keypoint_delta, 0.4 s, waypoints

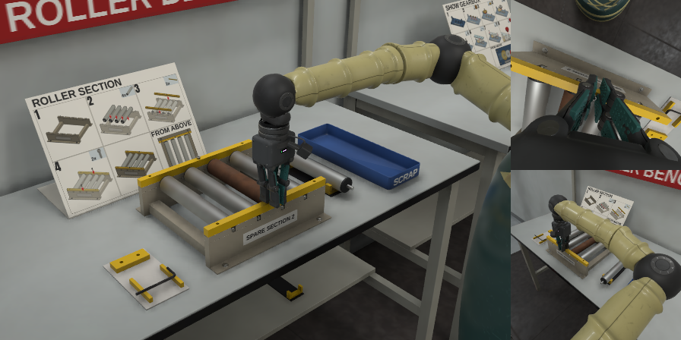R 35 665 1130, 0 100 0, -70 0 -71, 9. Camera 783, 0 47 88, 100 1 0

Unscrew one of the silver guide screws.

R503501509481500499523500500
